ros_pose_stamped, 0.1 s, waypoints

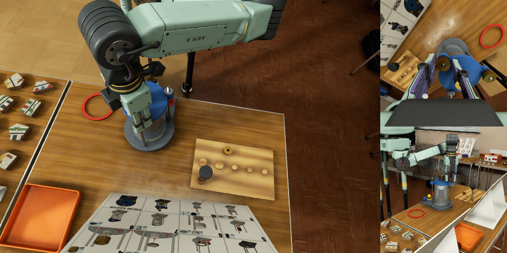R 651 22 986, 0 0 -100, -69 -72 0, 36. Base. Camera 883 134 1457, -43 4 -90, -8 99 8
pose: {position: {x: 0.6508, y: 0.0225, z: 0.9860}, orientation: {x: -0.927, y: 0.374, z: 0.001, w: 0.002}}
gripper: {position: 0.0359}
base: {forward: 0.0000, left: 0.0000, turn_left: 0.000}

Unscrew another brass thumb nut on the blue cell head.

pose: {position: {x: 0.6508, y: 0.0227, z: 0.9855}, orientation: {x: -0.930, y: 0.369, z: -0.001, w: 0.000}}
gripper: {position: 0.0197}
base: {forward: 0.0003, left: -0.0001, turn_left: 0.000}
